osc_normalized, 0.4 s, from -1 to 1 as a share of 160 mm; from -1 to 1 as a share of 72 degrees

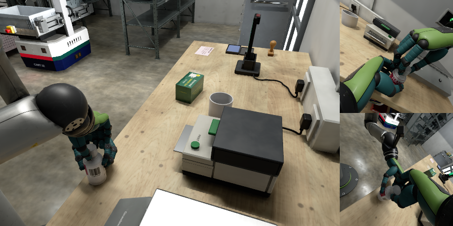R 487 92 106, 0 0 -100, -47 88 0, 21, tips 15 30 123, 24 65 126, 3 66 125, -12 60 121, -27 62 109. L 487 94 60, 49 -79 -38, -85 -53 0, 37, tips 15 -21 124, 21 -72 125, 4 -74 125, -13 -73 122, -28 -70 110. Camera 804 -209 502, -28 75 -59, 94 34 -1

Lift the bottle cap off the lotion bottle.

[0.002, 0.003, 0.049, 0.001, 0.001, 0.021, 0.88, -0.007, -0.060, 0.050, -0.001, 0.028, 0.017, -0.002, 0.010, 0.004, 0.000, 0.000, 0.000, 0.000, 0.000, 0.000, 0.000, 0.000, 0.000, 0.000, 0.000, 0.000, 0.53, 0.000, 0.000, 0.000, 0.000, 0.000, 0.000, 0.000, 0.000, 0.000, 0.000, 0.000, 0.000, 0.000, 0.000, 0.000]
